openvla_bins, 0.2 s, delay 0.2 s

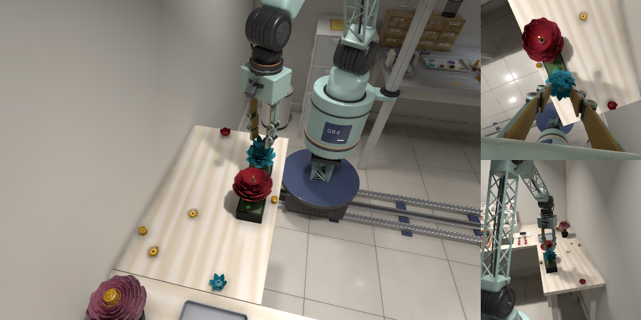R 70 -77 912, 1 71 70, -74 -47 48, 51. Base. Camera 788, 0 -71 -70

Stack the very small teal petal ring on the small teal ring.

128 131 131 128 128 128 66 128 128 128
